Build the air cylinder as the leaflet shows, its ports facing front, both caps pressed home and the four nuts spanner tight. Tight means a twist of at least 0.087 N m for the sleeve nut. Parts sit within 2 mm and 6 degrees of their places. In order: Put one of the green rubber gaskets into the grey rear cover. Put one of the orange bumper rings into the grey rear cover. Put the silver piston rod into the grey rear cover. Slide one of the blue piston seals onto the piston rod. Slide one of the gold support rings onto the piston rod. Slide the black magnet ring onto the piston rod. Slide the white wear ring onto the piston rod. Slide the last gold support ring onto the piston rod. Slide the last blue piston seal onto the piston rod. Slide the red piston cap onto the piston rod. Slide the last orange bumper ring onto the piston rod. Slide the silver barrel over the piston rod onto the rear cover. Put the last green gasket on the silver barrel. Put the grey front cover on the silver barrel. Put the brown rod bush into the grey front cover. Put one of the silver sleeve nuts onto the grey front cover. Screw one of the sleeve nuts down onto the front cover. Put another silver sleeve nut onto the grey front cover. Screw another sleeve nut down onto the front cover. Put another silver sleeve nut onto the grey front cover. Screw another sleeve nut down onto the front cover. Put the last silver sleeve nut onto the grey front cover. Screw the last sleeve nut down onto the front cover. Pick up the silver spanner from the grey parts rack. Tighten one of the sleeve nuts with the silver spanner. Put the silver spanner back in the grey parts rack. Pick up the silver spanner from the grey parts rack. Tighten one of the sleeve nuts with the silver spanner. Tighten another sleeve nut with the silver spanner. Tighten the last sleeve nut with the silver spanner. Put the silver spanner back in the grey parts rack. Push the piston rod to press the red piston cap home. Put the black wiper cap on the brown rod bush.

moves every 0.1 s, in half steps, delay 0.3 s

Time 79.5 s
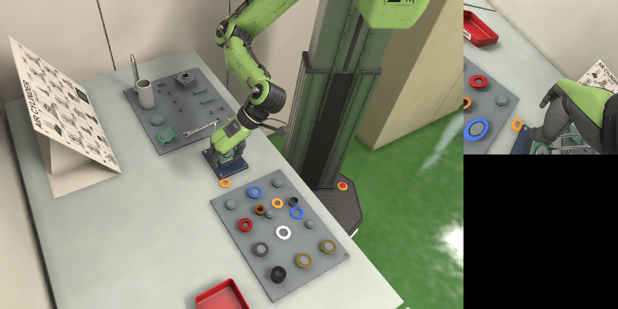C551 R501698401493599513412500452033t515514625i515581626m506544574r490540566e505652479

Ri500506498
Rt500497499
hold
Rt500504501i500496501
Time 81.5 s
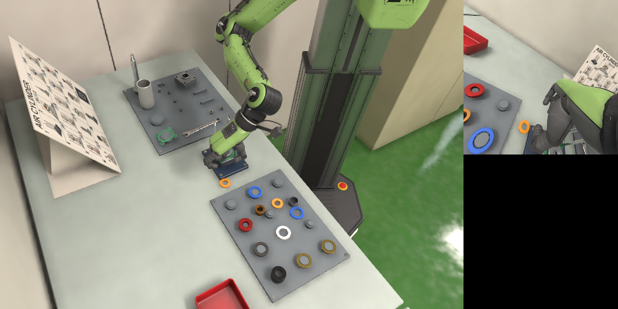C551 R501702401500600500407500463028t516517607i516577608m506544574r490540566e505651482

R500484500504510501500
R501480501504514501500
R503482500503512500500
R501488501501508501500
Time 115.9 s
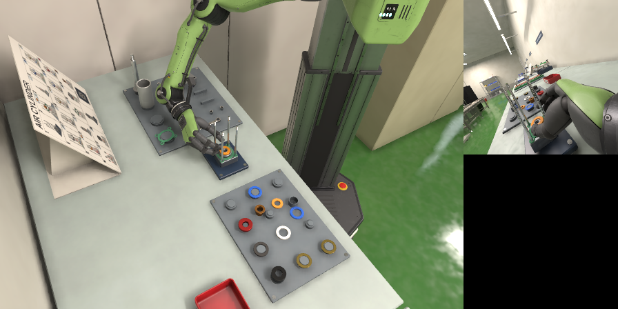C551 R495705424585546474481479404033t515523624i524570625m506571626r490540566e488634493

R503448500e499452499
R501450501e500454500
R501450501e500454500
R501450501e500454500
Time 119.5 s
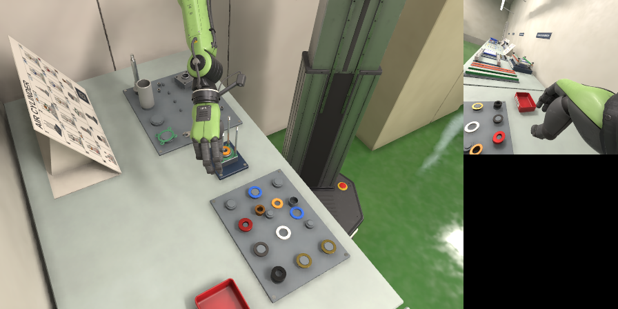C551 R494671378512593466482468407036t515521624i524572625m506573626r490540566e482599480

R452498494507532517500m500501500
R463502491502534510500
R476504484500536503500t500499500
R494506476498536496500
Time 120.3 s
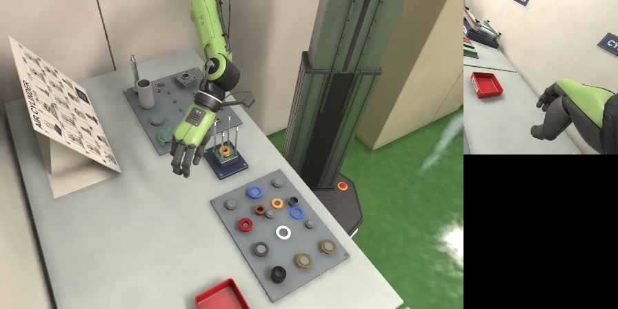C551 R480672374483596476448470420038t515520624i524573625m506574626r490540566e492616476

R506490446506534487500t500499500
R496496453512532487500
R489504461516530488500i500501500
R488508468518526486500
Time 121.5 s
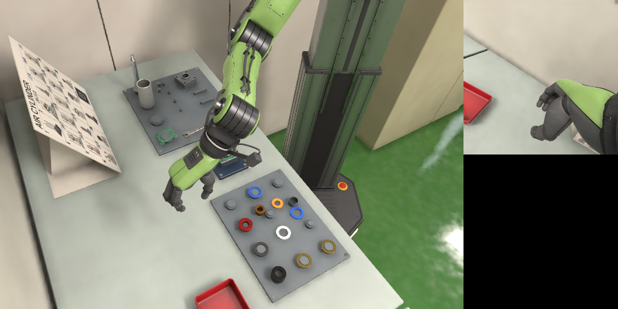C551 R483673353500600500410500457041t515519624i524575625m506575626r490540566e514631438

hold
B500500498
B500500491
B500500479
R499500501500500500500 B500500468
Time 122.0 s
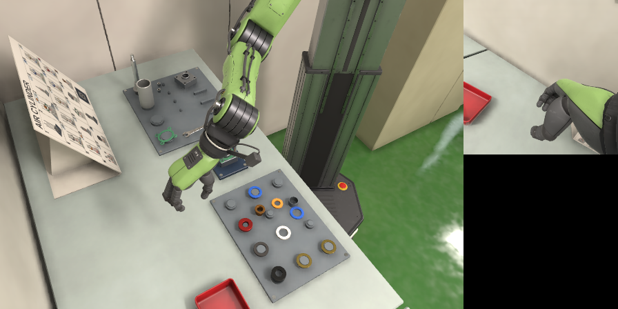C551 R483672353500600500410500457041t515519624i524575625m506575626r490540566e513631438

B500500458
B500500449
R499500501 B500500440
B500500433
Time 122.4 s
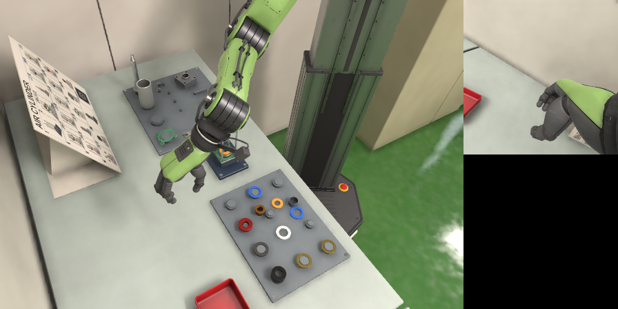C551 R476672360500600500408500462041t515519624i524575625m506575626r490540566e511631443

B500500427
R500498503 B500500422
B500500418
B500500417
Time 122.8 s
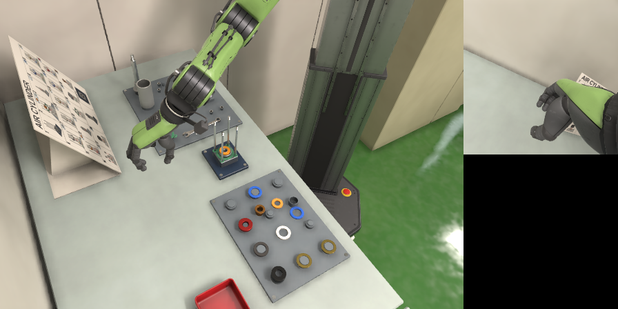C551 R454672386500600500402500480041t515519624i524575625m506575626r490540566e504630464

R501500501500500500500 B500500417
B500500418
B500500420
B500500425
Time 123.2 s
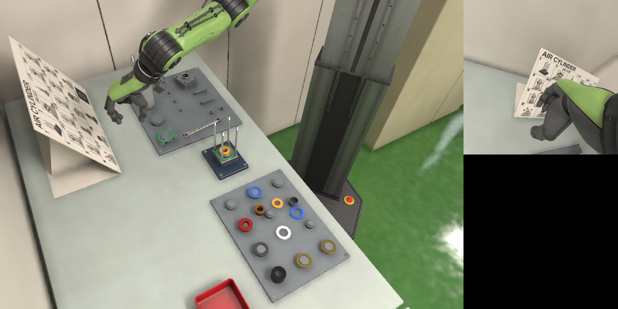C551 R436672419500600500400500501041t515519624i524575625m506575626r490540566e501630482

B500500431
B500500437
R500498497 B500500445
B500500454
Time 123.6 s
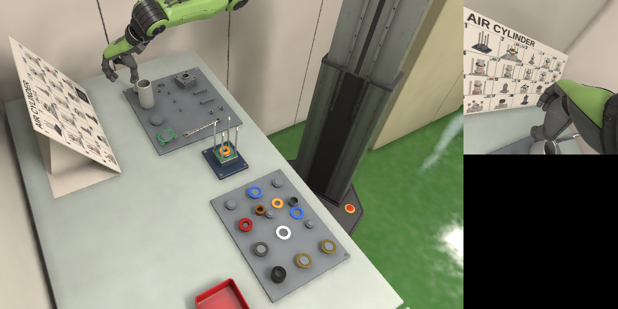C551 R425672464500600500404500527041t515519624i524575625m506575626r490540566e504631510

B500500465
B500500475
R501500499 B500500486
R501500496
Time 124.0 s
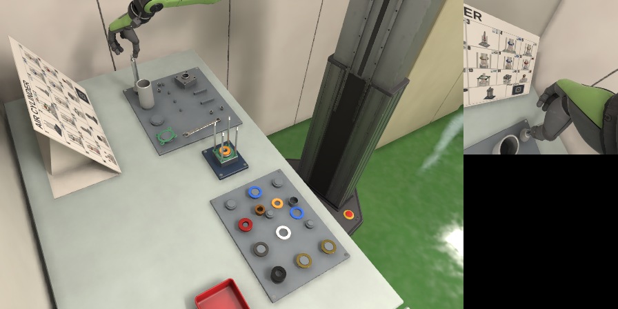C551 R424672491500600500409500541041t515519624i524575625m506575626r490540566e509630523

hold
hold
hold
hold
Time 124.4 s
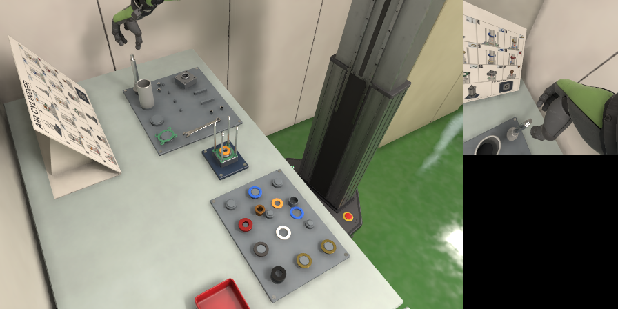C551 R424672497500600500410500544041t515519624i524575625m506575626r490540566e510631525

R501500499500498500500
hold
R501500496500498500500
hold
hold
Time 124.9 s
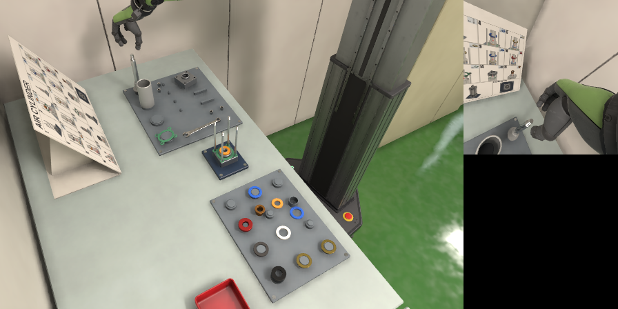C551 R424672496500600500410500543041t515519624i524575625m506575626r490540566e510631525

R500498500
hold
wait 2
R499498501
hold
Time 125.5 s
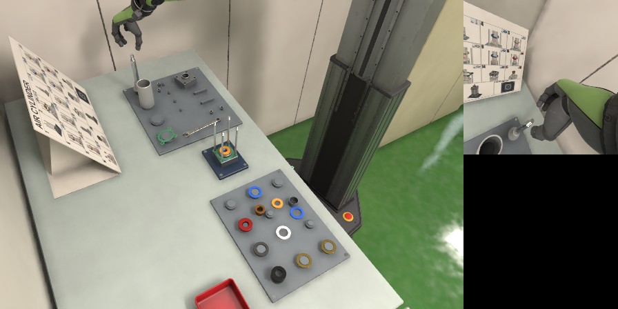C551 R424672496500600500410500543041t515519624i524575625m506575626r490540566e510631525

hold
R501500501500500500500
hold
R500504500
R500518500e500518500
R501534499e500536500
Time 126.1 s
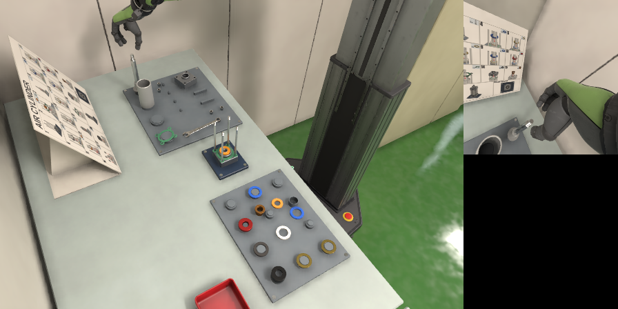C551 R424672496500600500410500543041t515519624i524575625m506575626r490540566e510631525

R501548499e500546500
R499552499e501546499
R500552500e501546499
R501542499e500544500
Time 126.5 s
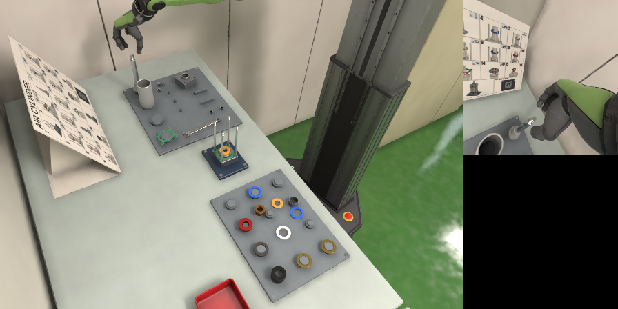C551 R424679496500600500410500543041t515519624i524575625m506575626r490540566e510637525

R501528499e499538501
hold
hold
hold
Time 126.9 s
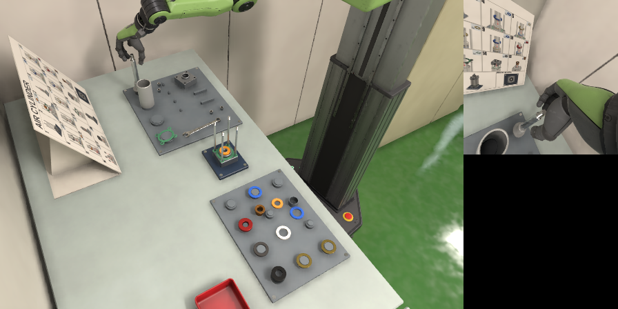C551 R424688496500600500410500543041t515519624i524575625m506575626r490540566e510646525

hold
hold
R500500500t500505500i500496500m500494499
hold
Rt500505500i500496500m500495500
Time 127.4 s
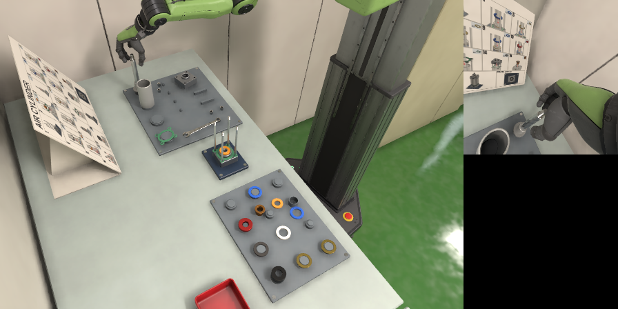C551 R424688496500600500410500543041t515519624i524575625m506575626r490540566e510646525

Rt500504500i500496500m500496500
Rt500504500i500496500m500496500
Rt500504500i500496500m500495500
Rt500504500i500496500m500495500
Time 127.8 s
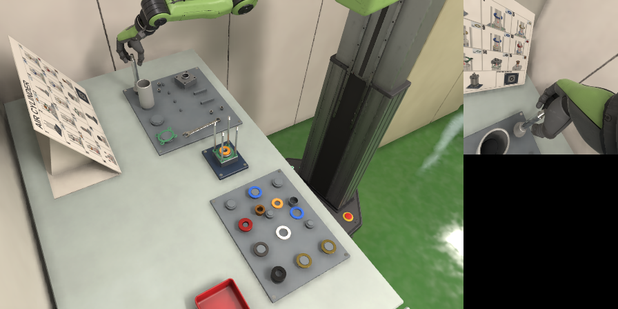C551 R424688496500600500410500543029t515525624i524570625m506568625r490540566e510646525

Rt500504500i500496500m500495500
Rt500504500i500496500m500495500
Rt500504500i500496500m500495500
Rt500504500i500495500m500495500
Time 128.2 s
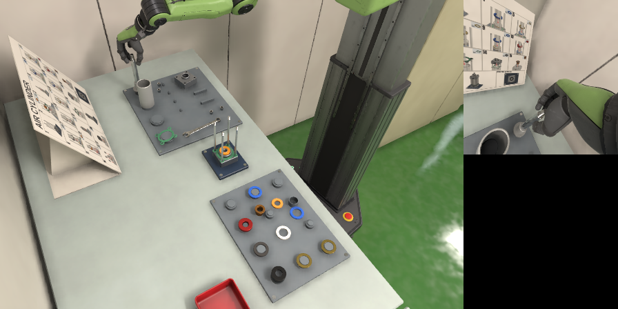C551 R424688496500600500410500543018t515530624i524565625m506562625r490540566e510646525

Rt500504500i500495500m500495500
Rt500499500i500495500m500501500
Rt500501499i500499500m500498499
Rt501507498i499498499m500496498
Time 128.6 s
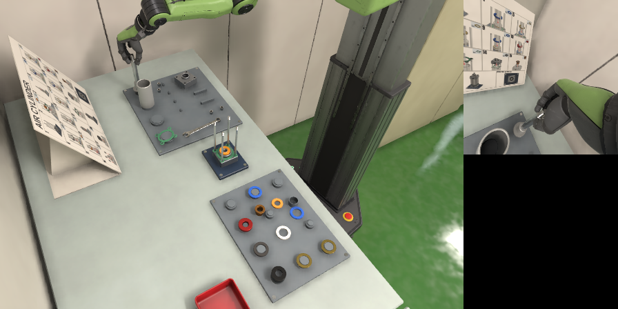C551 R424688496500600500410500543010t515533625i524559625m506557626r490540566e510646525

Rt501513496i499497498m500494497r500500497
Rt501512497
R500496500i499496499r500500497
R500486500m499494498r500500497e500486500
R500468500e500468500
R501450499t500511497i499494498m499493497r500500497e500456500
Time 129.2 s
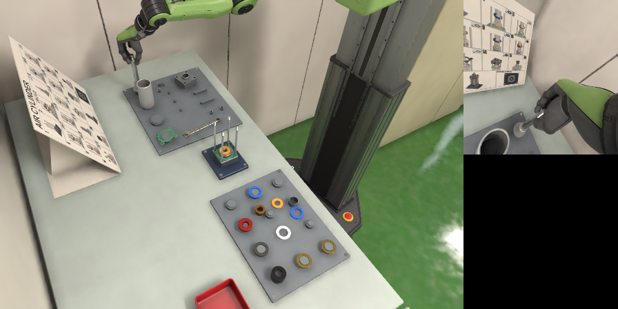C551 R424688496500600500410500543008t515535624i524559625m507557625r490540563e510646525

R503442500t500512496i499493498m500493497r500501497e499454501
R501444501t501514495i499492497m500492496e499452501
R500452500i499493497r500501498e500454500
R500468500r500501498e501460499
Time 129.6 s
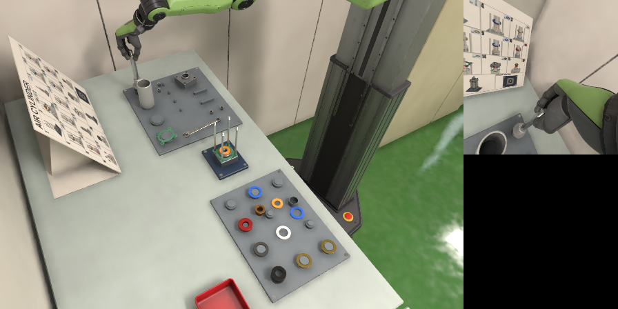C551 R424681496500600500410500543008t515535624i524559626m506556625r490540559e510638525

hold
hold
Rt500513496r500501499
hold
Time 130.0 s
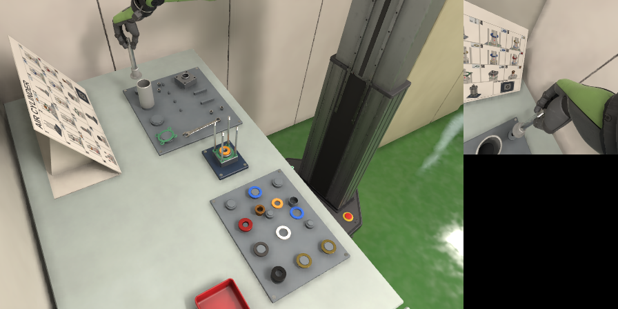C551 R424672496500600500410500543007t515535624i524558625m506556625r490542557e510630525

hold
R501484499501500501500
R503470497501498501500
R510454492503496503500
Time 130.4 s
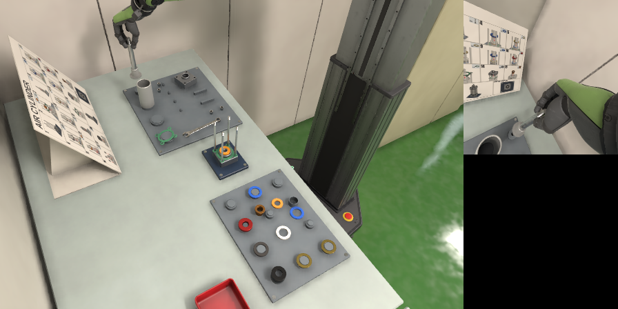C551 R424672496500600500410500543007t515535624i524558625m506556625r490543555e510631525

R516446488503496503500
R527444479503496500500
R537446468501494499500
R543450461500490500500
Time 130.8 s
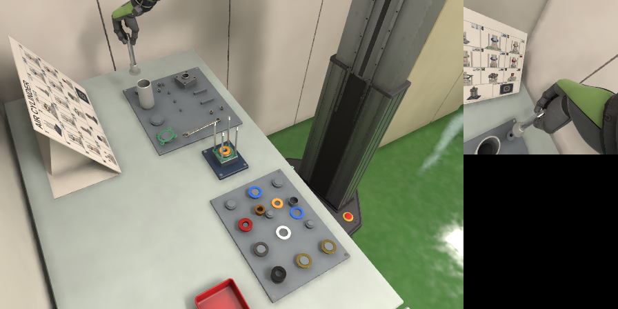C551 R425666495498600502409498541007t515535624i524558625m506556625r490543555e509630527

R544456457499486501500
R547466454500480500500
R551476452501476499500
R555484450501472499500
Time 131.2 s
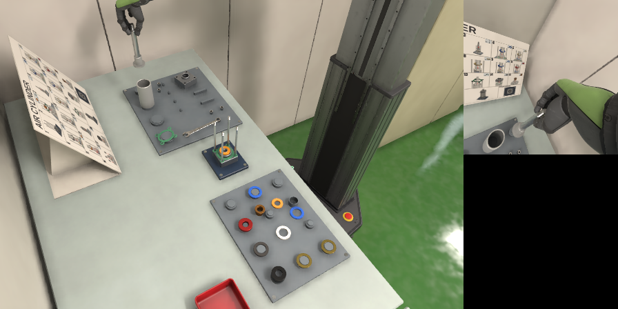C551 R433655489498600502407497536007t515535624i524558625m506556625r490543555e511631526

R553488450501472499500
R550488451500472500500
R547490451500472500500
R547490451499472499500
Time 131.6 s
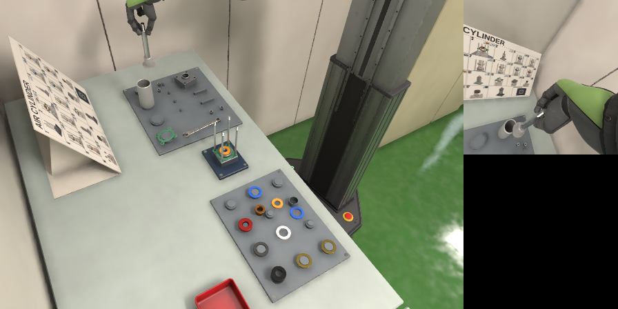C551 R443650480497600502402497519007t515535624i524558625m506556625r490543555e515635523

R546492452499472499500
R546492452500472500500
R546494455500472500500
R546494455500472500500
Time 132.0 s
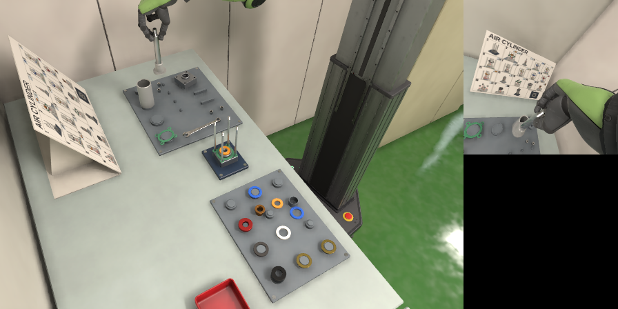C551 R453648470497600502400497499007t515535624i524558625m506556625r490543555e520639518

R546496455500472500500
R546498455500472497500
R546500455500472497500
R544500454500472500500
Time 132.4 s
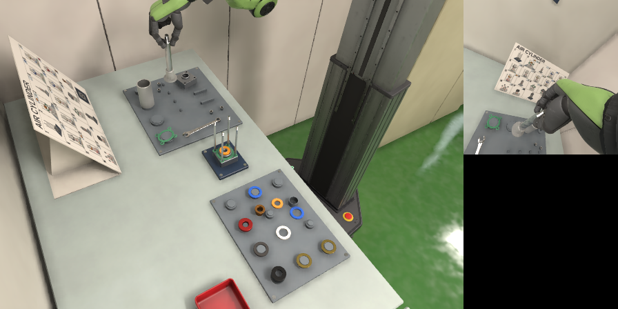C551 R462647461497600501402497478007t515535624i524558625m506556625r490543555e526643512

R543498455500472500500
R543496455500472500500t500514495m500493497
R544496457500472500500
R544498457499472499500
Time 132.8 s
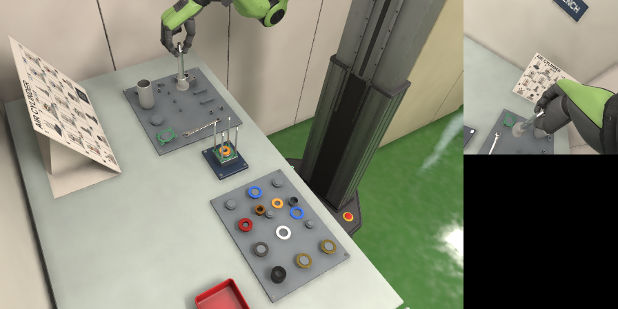C551 R471648452497600501409498459007t515535624i524558625m506556625r490543555e533645504

R544500457499472499500
R544500457500472500500
R544500457500472500500
R543502458500472500500
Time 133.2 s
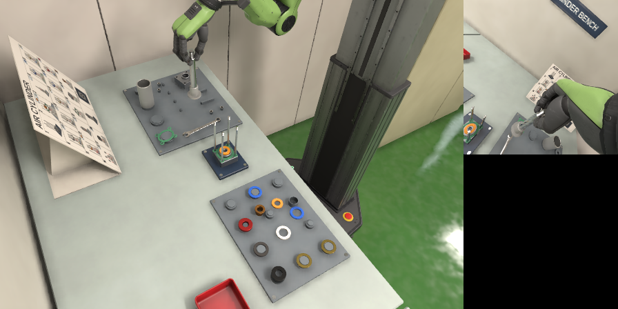C551 R480647443497600500419498441007t515535624i524558625m507556626r490543555e541647495

R542502457500472500500
R540502458500474500500
R532500467499480499500
R519498482499488499500
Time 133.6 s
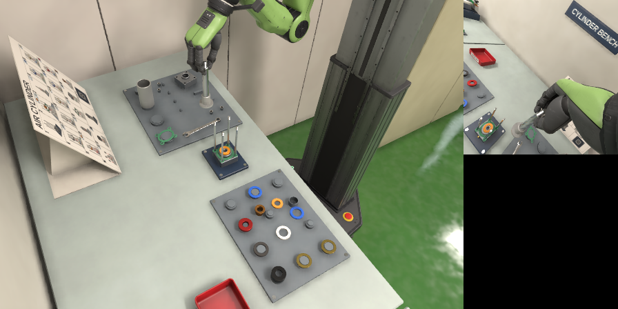C551 R488648435497600500433498426007t515535624i524558625m507556626r490543555e549647486

R507498493500496500500
hold
hold
B500500501
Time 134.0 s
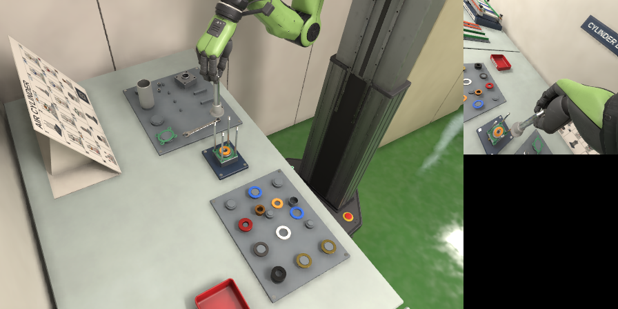C551 R494648429497600499442498418007t515535624i524558625m507556626r490543555e553646482

B500500510
B500500526
B500500537
B500500536
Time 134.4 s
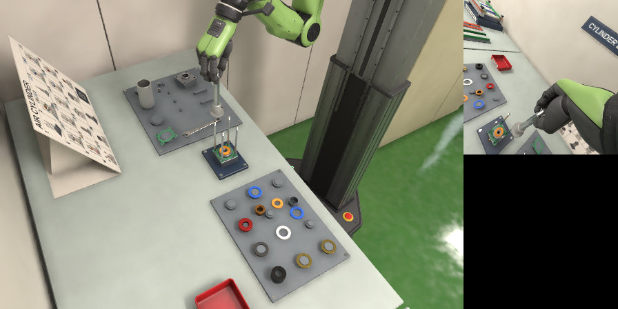C551 R494648429497600499443498418007t515535624i524558625m507556626r490543555e553646482

B500500521
hold
Rt501513496
hold
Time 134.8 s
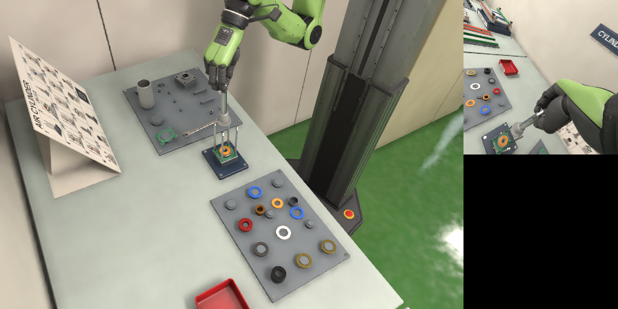C551 R499648418497600499450498413007t515535624i524558625m507556626r490543555e553646477

hold
R501498499
hold
hold
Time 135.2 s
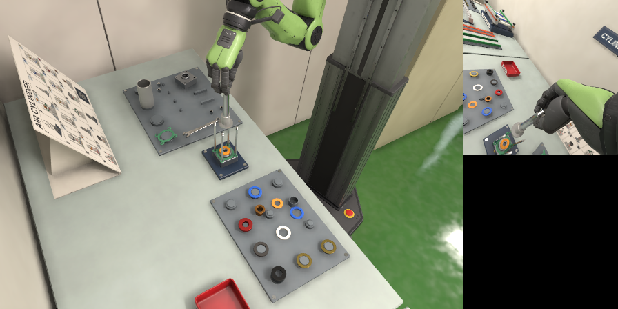C551 R499648419497600499451498413007t515535624i524558625m507556626r490543555e553646477

hold
R502498504
R502498507500502500500
R502498513
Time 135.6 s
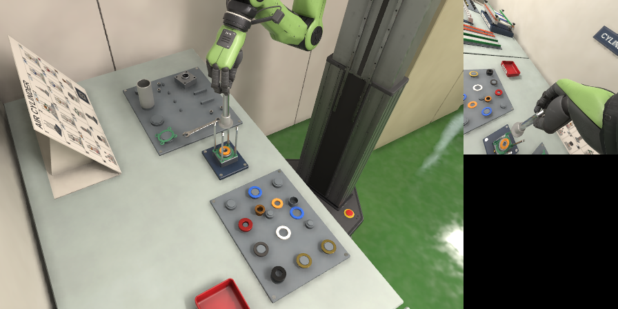C551 R500648419497600499451498413007t515535624i524558625m507556625r490543555e553646477

R501498517501504501500
R501498517
R502500513501502499500
R502500507501502499500
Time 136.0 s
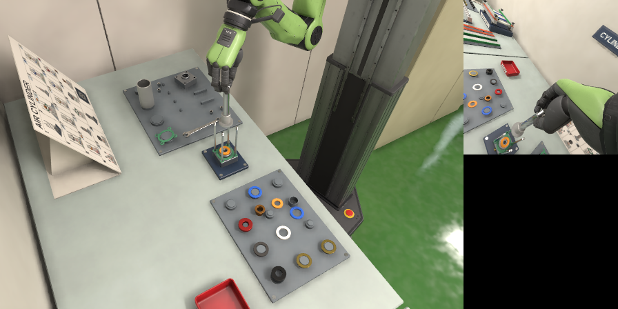C551 R500648420497600499450498414007t515535624i524558625m507556625r490543555e554646479

hold
hold
hold
R500498500
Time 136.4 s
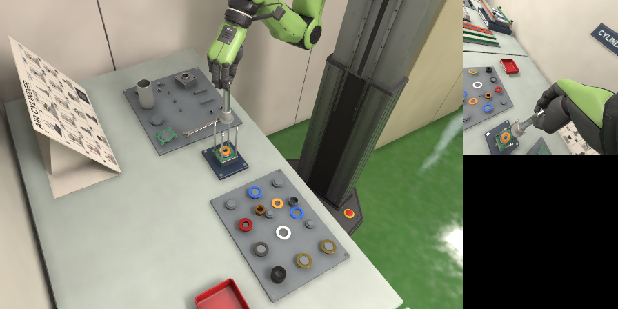C551 R500648423497600500448499415007t515535624i524558625m507556625r490543555e554647480

hold
R500498497
hold
hold
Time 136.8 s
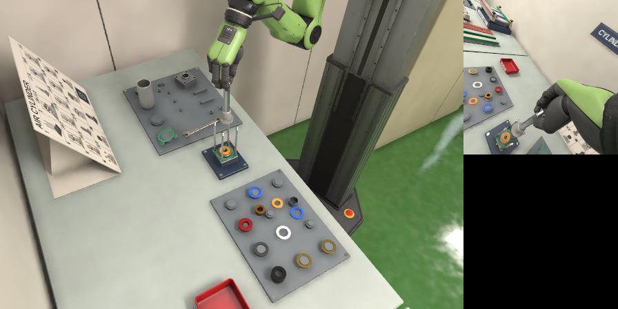C551 R500648423497600500448499415007t515535624i524558625m507556625r490543555e553647480

hold
R501502501
R501512501e500514500
R500528500e500530500
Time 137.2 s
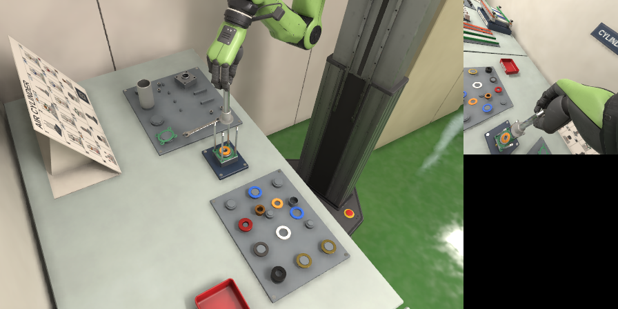C551 R500648422497600500448499415007t515535624i524558625m507556625r490543555e553647480

R500542500e501542501
R500552500e506544505
R500548500e504544504
R500540500e500542500
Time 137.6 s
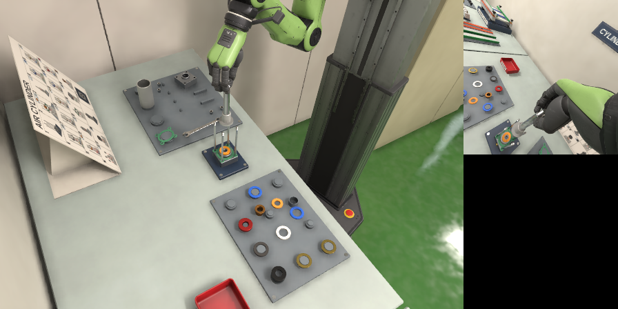C551 R500653422497600500448499415007t515535624i524558625m507556625r490543555e554652480

R500536500t502514496e499542499
R500540500e500542500
R500538500e499542499
R500540500e500542500
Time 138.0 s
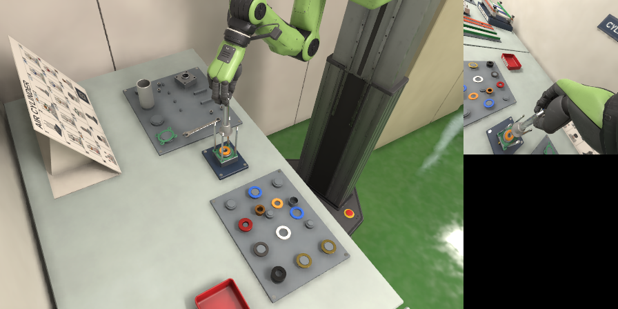C551 R500663422497600500448499415007t515535624i524558625m507556625r490543555e554661481

R500538500e499542499
R500536500e499542499
R501528501e494540492
Re495526493
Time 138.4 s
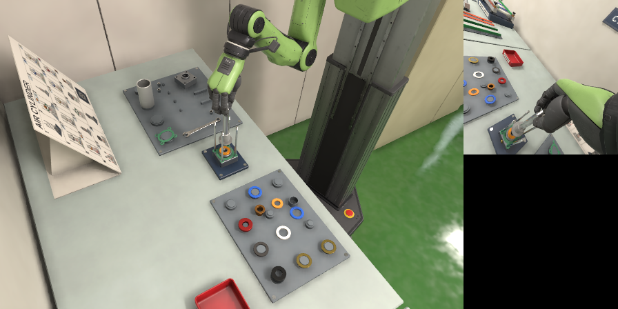C551 R500670422497600500448499415007t516535624i524558625m507556625r490543555e554667481

hold
hold
hold
hold
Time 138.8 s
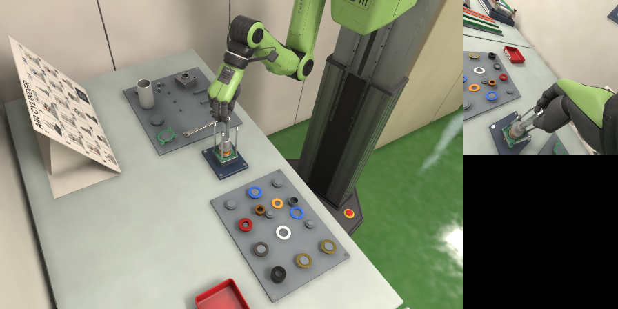C551 R500676423497600500448499415007t516535624i524558625m507556625r490543555e553675480

hold
R500500500503498500500
hold
hold
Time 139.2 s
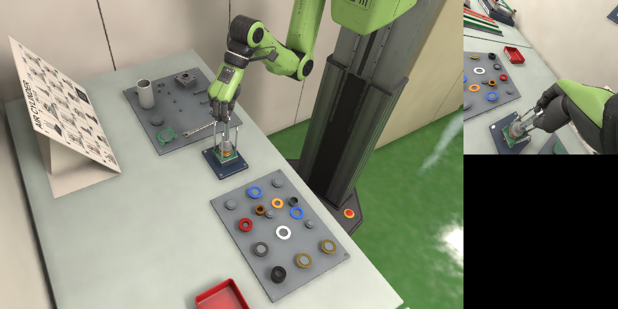C551 R500676423497600500448499415007t516535624i524558625m507556625r490543555e553675480

R503500500
R503508500e503510500
R500520500t500514495e501522501
R500526500e500528500
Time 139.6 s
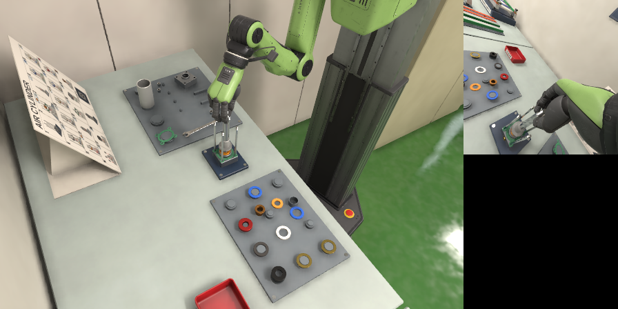C551 R500676423497600501449500414007t516535624i524558625m507556625r490543555e553675480

R500520500e499522499
hold
R503504500500500500500
R500504500
